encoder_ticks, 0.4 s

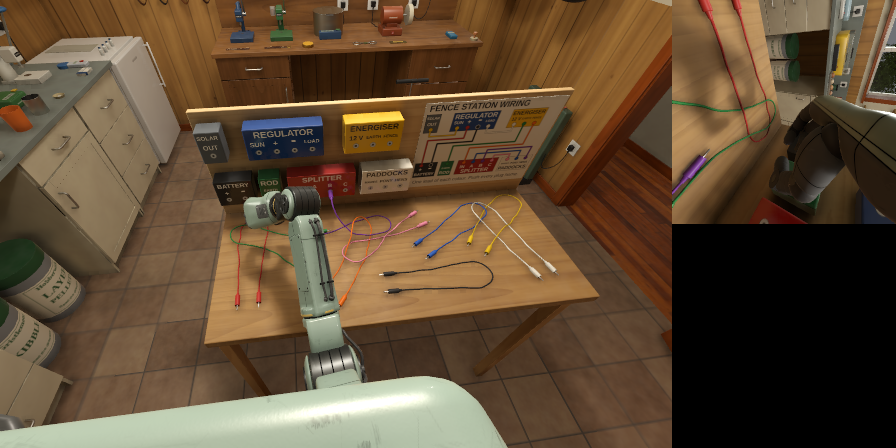R joints -97 30 93 26 -78 -99, -73 699 115, 12 75 -65, -99 1 -17, 12, tips 22 35 129, 23 78 130, 8 53 90, -14 49 80. Torso joints 624. Base. Head 83 48. Camera 39 78 742, 8 66 -74, 99 -12 0
950,2391,3108,2342,1158,927,12,22,35,129,23,78,130,8,53,90,-14,49,80,624,0,0,2048,2994,2595

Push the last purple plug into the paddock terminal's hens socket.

962,2375,3142,2341,1131,1080,12,22,34,129,23,78,131,7,52,90,-14,49,80,624,0,0,2048,2994,2595
